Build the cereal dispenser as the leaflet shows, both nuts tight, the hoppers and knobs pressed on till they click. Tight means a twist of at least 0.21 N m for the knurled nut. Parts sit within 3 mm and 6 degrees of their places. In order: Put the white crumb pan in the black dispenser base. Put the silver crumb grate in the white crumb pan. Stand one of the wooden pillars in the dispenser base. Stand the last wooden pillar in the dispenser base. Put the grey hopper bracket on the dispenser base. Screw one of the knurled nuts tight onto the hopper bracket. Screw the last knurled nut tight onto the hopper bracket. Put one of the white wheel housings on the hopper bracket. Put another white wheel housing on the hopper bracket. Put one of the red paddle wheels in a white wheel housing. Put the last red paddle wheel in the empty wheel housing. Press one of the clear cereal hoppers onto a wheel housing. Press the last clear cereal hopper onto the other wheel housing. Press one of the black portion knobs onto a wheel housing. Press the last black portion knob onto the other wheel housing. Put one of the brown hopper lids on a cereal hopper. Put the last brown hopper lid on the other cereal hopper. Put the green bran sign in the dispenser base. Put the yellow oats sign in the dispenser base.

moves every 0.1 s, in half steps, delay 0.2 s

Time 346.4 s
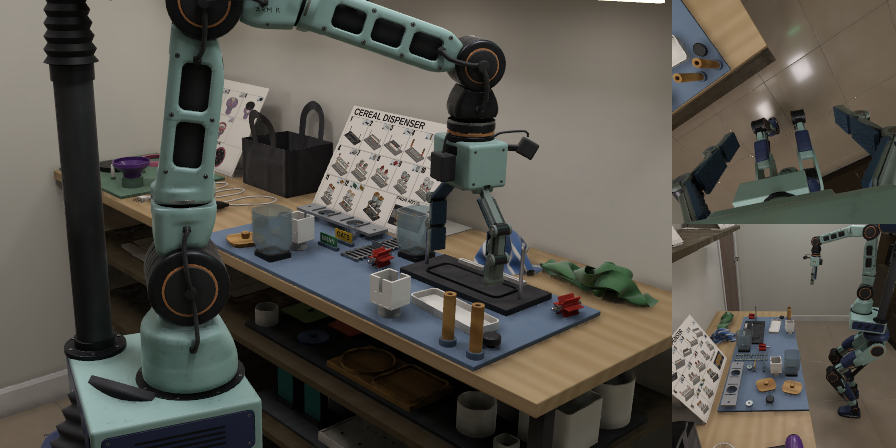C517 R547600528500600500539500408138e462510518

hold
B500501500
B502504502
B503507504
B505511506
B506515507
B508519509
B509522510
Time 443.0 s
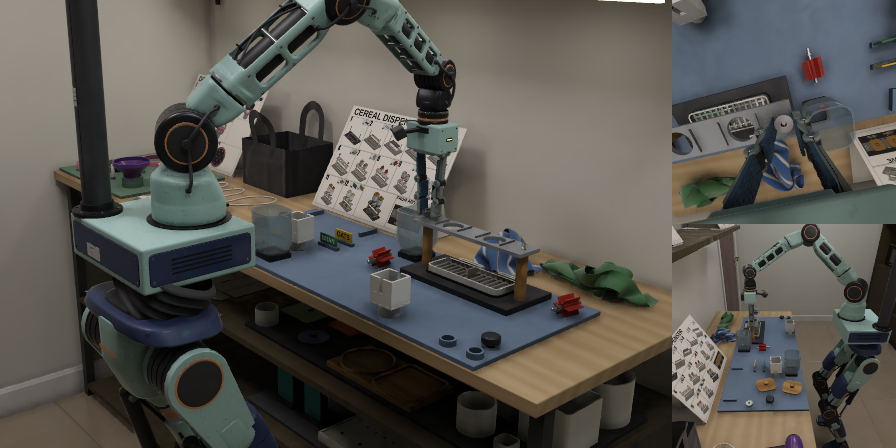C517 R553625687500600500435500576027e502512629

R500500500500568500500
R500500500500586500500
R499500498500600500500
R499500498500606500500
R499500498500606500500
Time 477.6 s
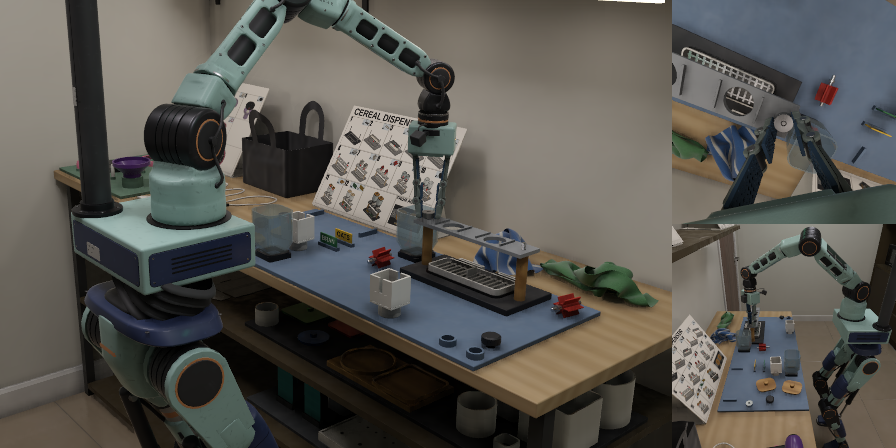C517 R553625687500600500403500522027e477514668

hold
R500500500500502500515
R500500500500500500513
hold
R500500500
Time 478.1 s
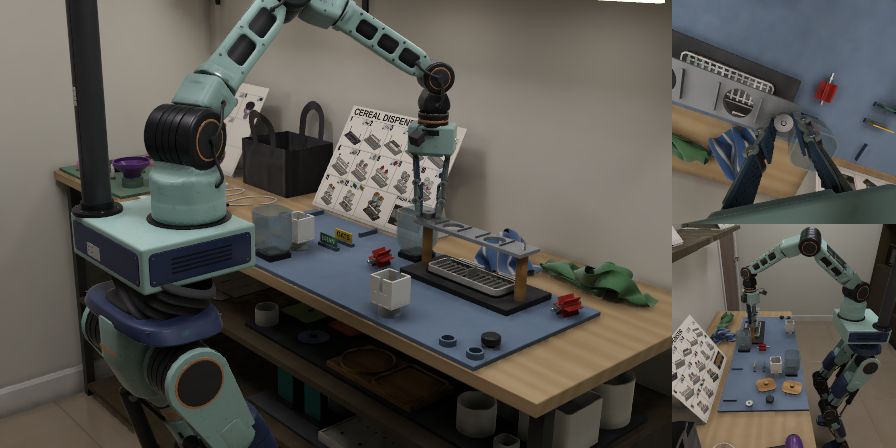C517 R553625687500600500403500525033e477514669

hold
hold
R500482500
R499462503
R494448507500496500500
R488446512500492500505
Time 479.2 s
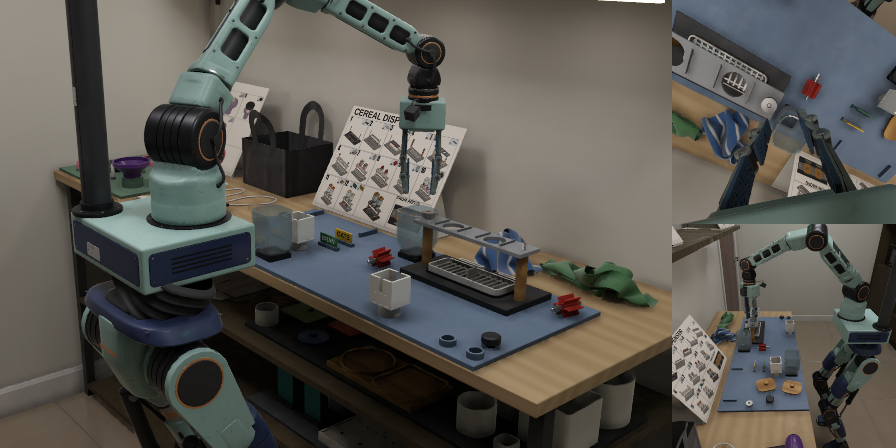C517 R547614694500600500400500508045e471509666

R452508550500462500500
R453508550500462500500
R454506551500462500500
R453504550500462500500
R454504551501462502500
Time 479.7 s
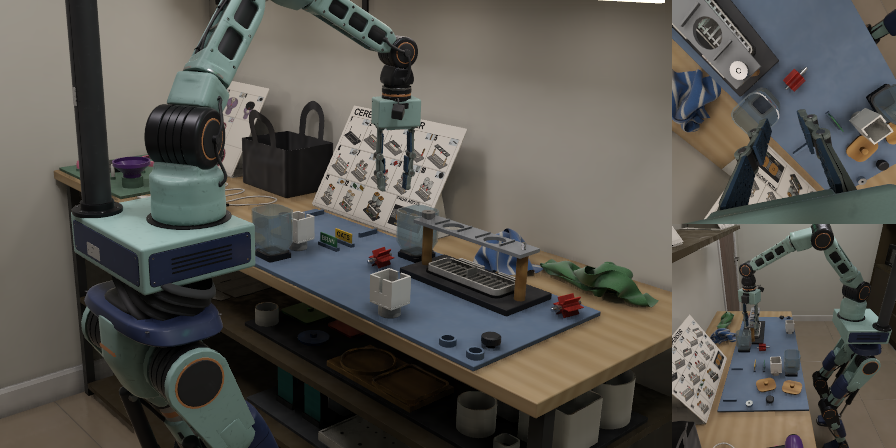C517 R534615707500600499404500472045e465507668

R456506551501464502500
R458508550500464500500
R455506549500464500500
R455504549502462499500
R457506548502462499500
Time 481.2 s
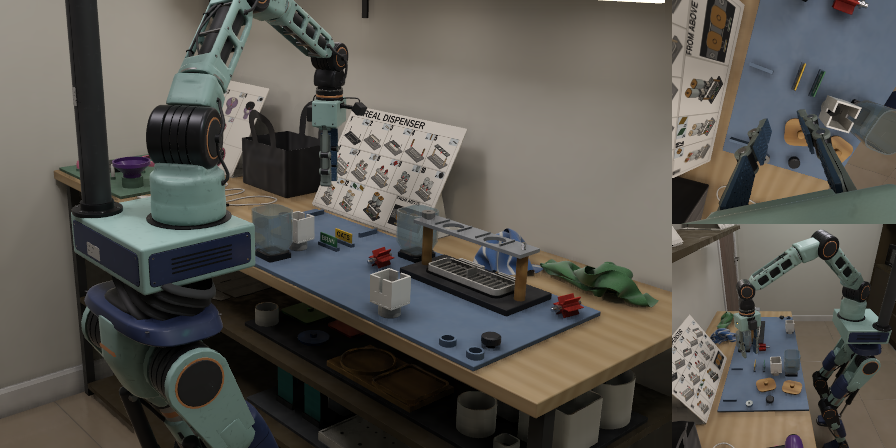C517 R498623746500600499478499402045e456514679

R457514548500462500500
R458516550500464500500
R458516550502462499500
R460516549502462499500
R460516549501464502500
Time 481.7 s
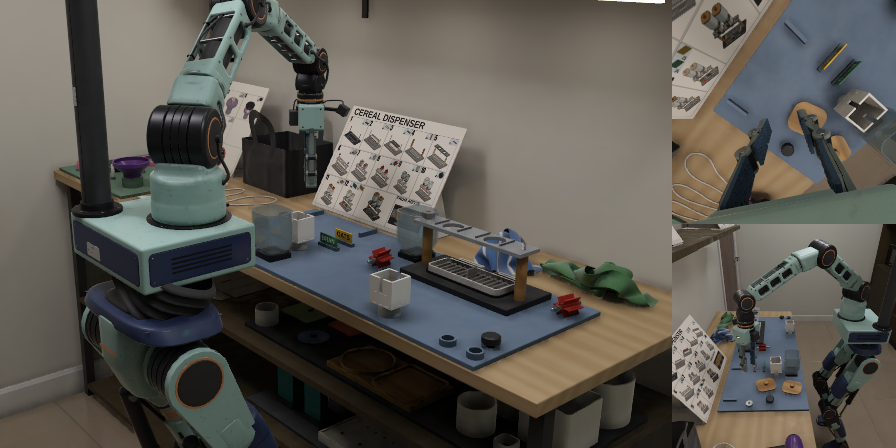C517 R486627759500600499514499401045e454522685

R459518547501464502500
R460520549502462499500
R462522544502464499500
R467528540500464500500
R475540530501464502500
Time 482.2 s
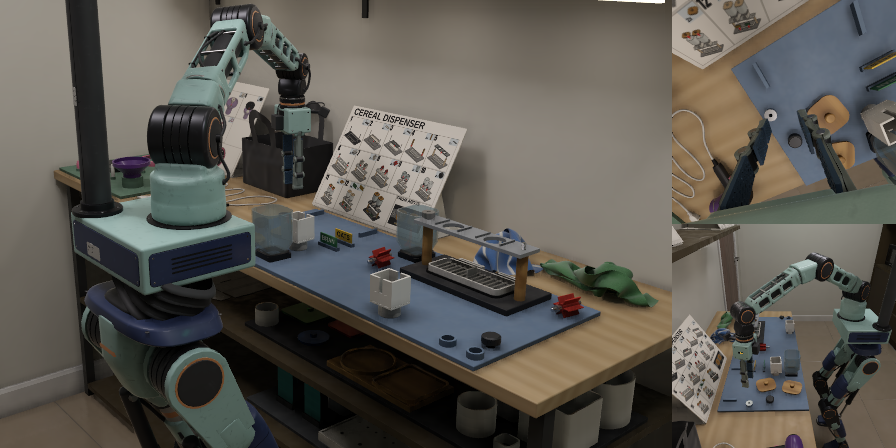C517 R475632772501600500547500412045e452533692

R485552517503466501500
R493554505502476499500
R496548500500486500500
R496540502
R501530502
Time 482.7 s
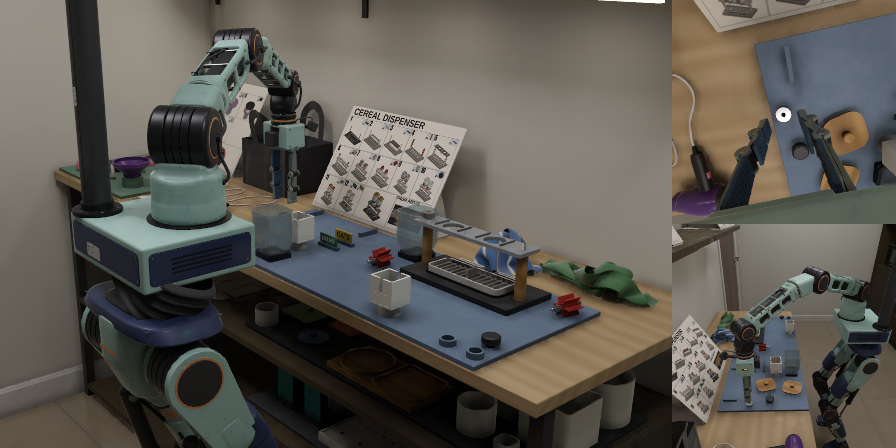C517 R470644777500600500570500429045e452544696

R500518500
hold
hold
hold
R502510499
R501522497
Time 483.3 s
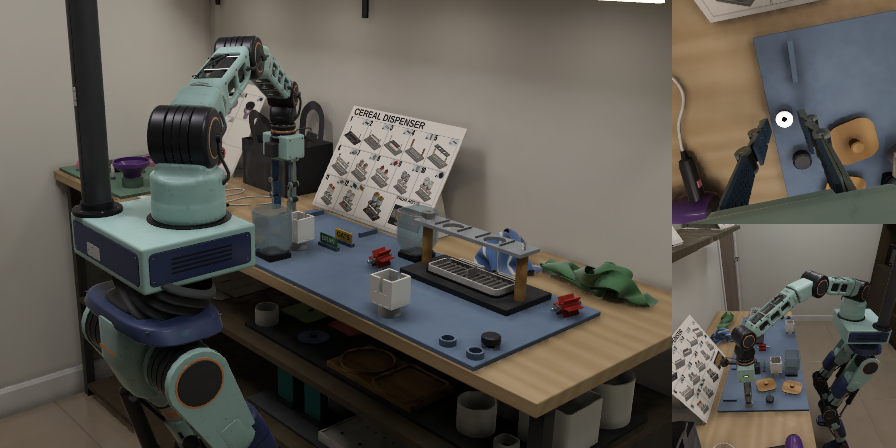C517 R470650778500600500571500430045e452548698

R501526497
R500522500
R500512500
hold
R500500500
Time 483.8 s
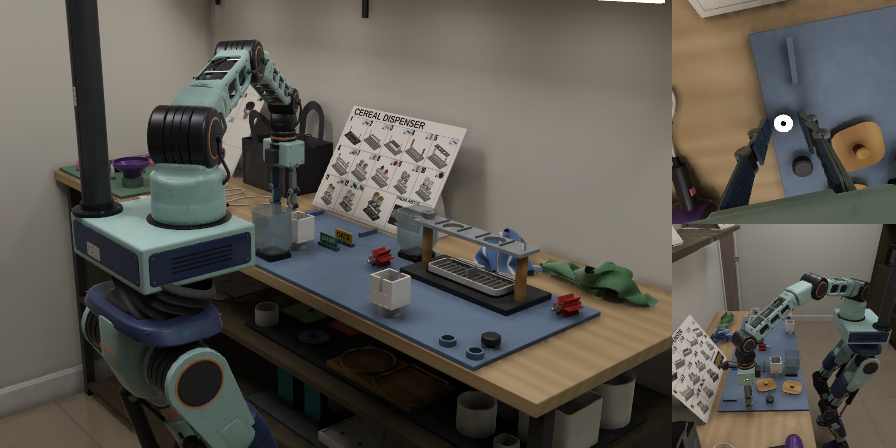C517 R470654777500600500571500430045e452551698

hold
R500500500500500500470
R500500500
hold
hold
hold
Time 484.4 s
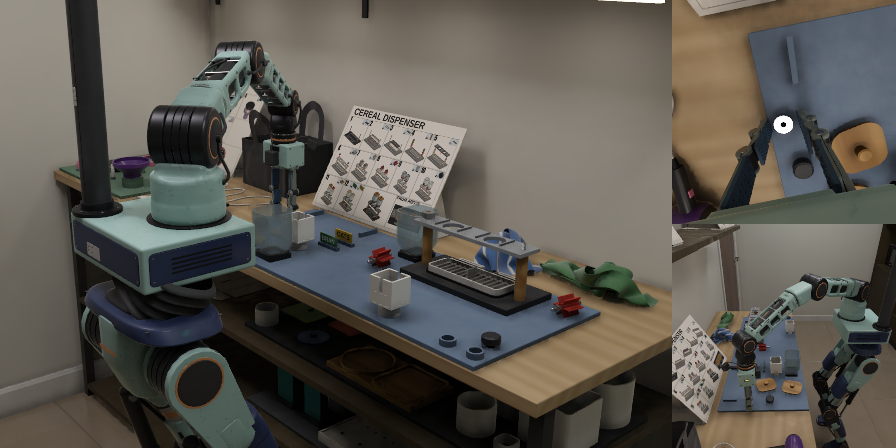C517 R470655777500600500571500430038e452551698

hold
hold
hold
R500484500
R500466500
R502450499500498500500
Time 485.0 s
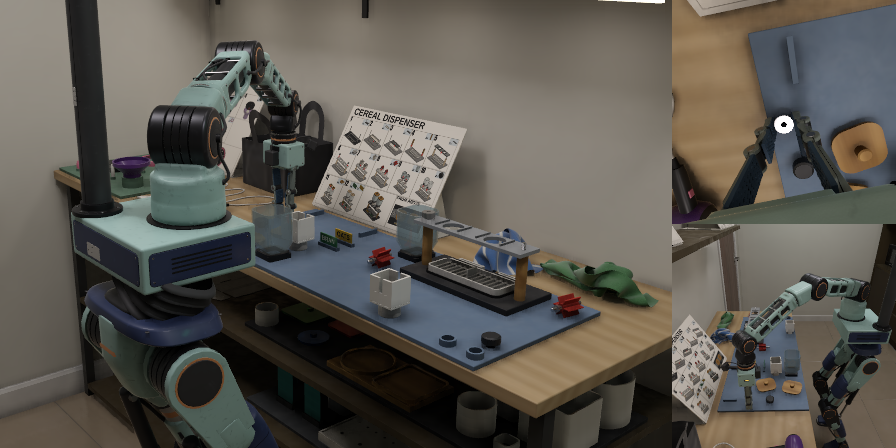C517 R470655777500600500571500430027e452551698

R507444495500496500500
R515438483500490500500
R521436467500482500500e501436476
R527428461500476500500
R530424457498474501500
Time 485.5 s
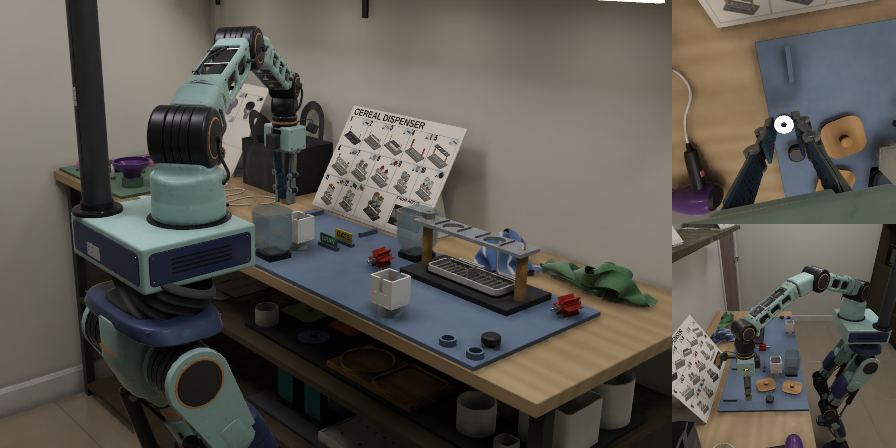C517 R471642776500600500574500432027e453542695

R533426454498474501500
R537434452498472501500
R543440447497470499500
R548452443497470499500
R551468440498468501500
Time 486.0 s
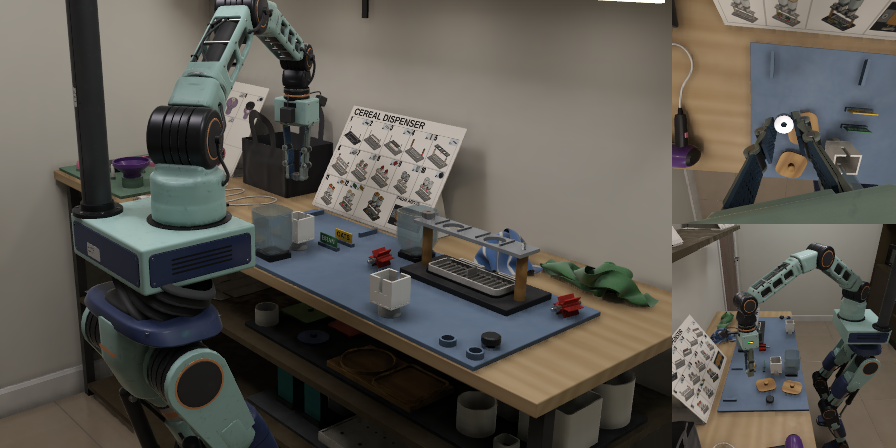C517 R480623764500600501588500452027e456523685

R553480439498466501500
R558490435500464500500
R559494434500464500500
R563496433500464500500
R563496433498464501500
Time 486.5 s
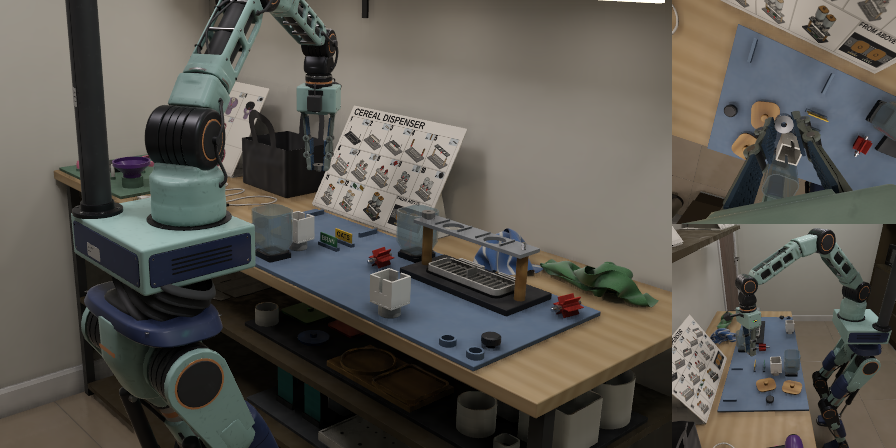C517 R494615748500600500598500481027e463511673

R562496431498464501500
R558496431498464501500
R558498431499464498500
R562498429499464498500
R562496429500464500500
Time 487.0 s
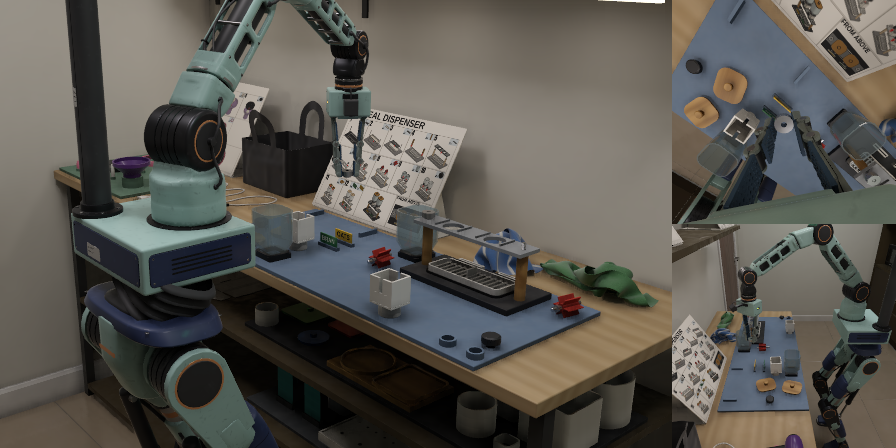C517 R511614730500600500599500515027e471505662

R562498429498464501500
R562498429498464501500
R560498432500464500500
R560498432500464500500
R560498430500462500500
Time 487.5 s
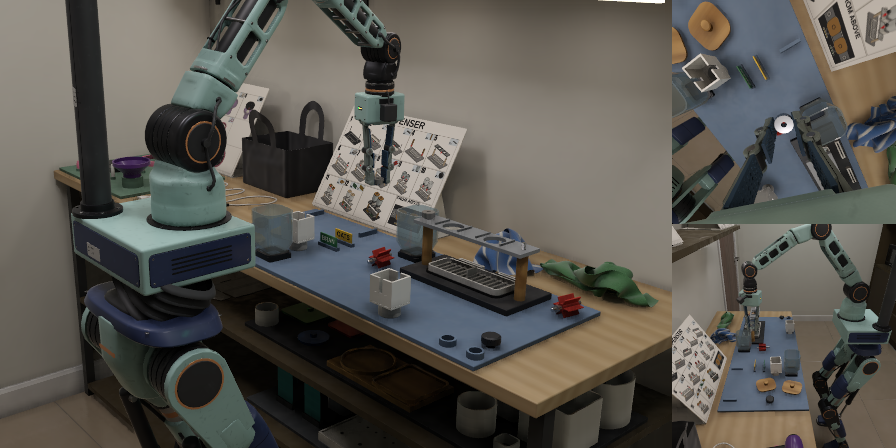C517 R528614710500600500588500548027e479502651

R560500432500464500500
R560500432499464498500
R560500432499464498500
R560500432500464500500
R559500432500464500500
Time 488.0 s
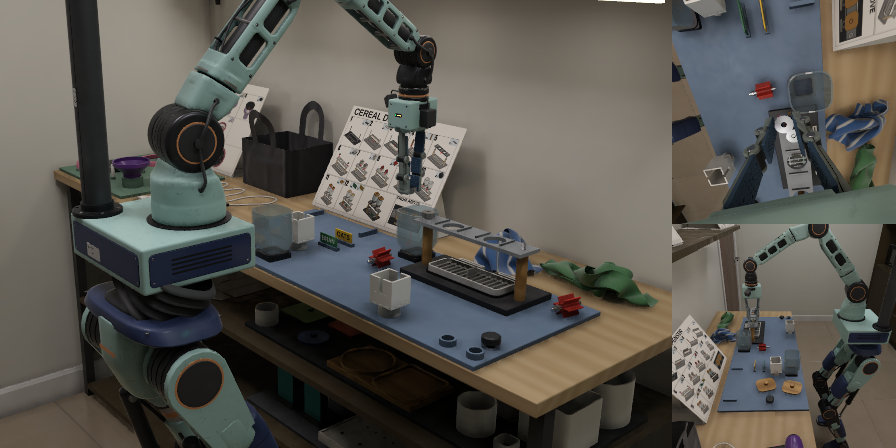C517 R544614692500600500566500575027e486502640

R558500431500462500500
R556500431500464500500
R559502432499464498500
R560502432499462498500
R559500434500464500500
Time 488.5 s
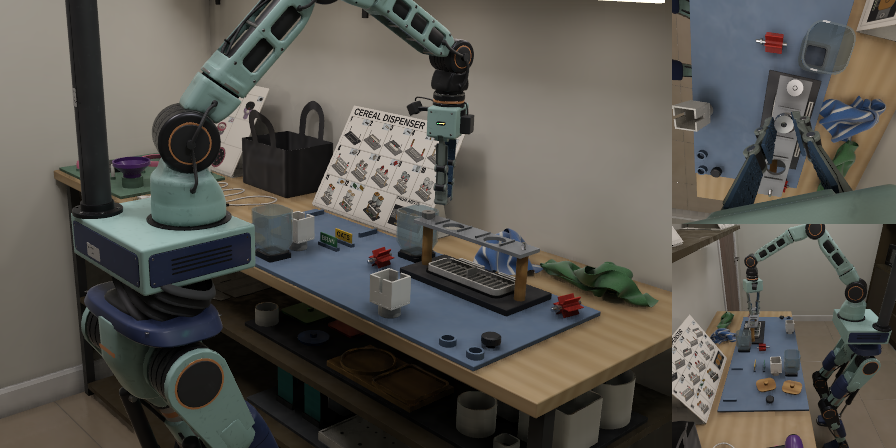C517 R560614674499600500537500593027e494505631

R559500434500464500500
R556502438500464500500
R558502435499464498500
R557502433499464498500
R554502437499464498500
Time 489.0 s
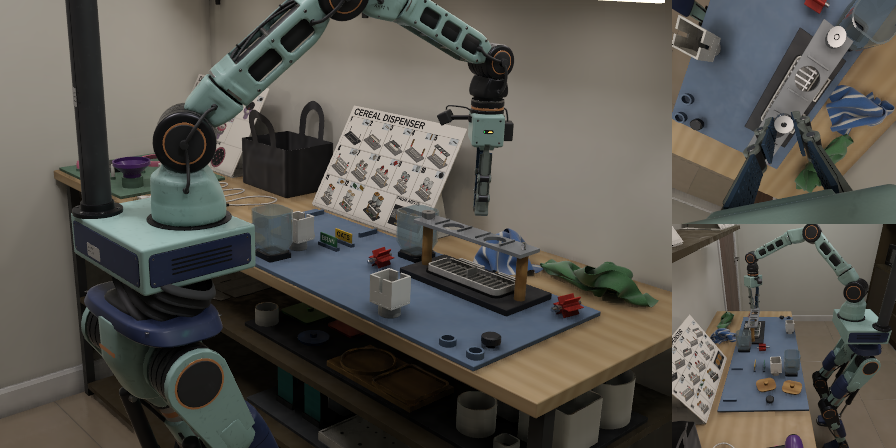C517 R577614656499600500504500600027e503511621

R550504443500466500500e532538457
R543510452500476500500e535544442
R533518460500486500500e529546440
R521520476501492497500
R509518490
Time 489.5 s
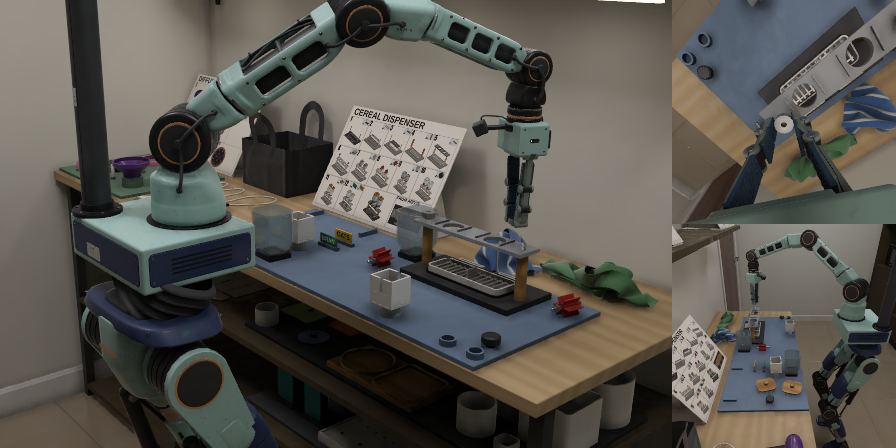C517 R591615640499600500474500596027e512521610

R502516499
R500518500
hold
R500504500
hold
